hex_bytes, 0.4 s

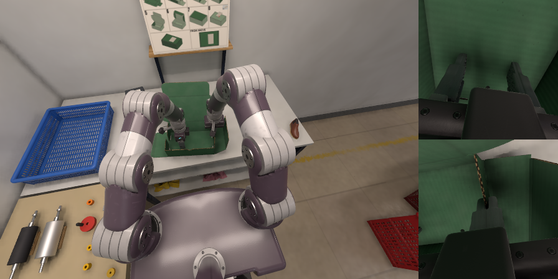R 23 679 493, -1 99 12, 100 0 8, 3. L -150 735 460, 0 100 0, 5 0 -100, 59. Base. Head -11 57. Camera 750, 0 84 54, 100 0 0

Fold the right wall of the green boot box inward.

76F804887800800800F768008008008008008005CD800800800800800
